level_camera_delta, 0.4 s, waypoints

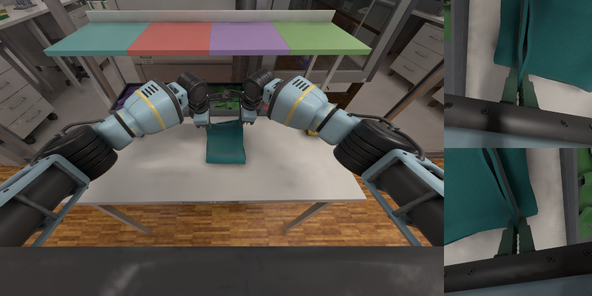R 77 451 494, -16 95 25, 0 -26 97, 5. L -55 454 479, 15 96 25, 0 25 -97, 5. Base. Head 0 52. Camera 1337, 0 78 62, 100 0 0

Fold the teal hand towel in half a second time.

R503461463498500500498 L501459457498500500495 E500499
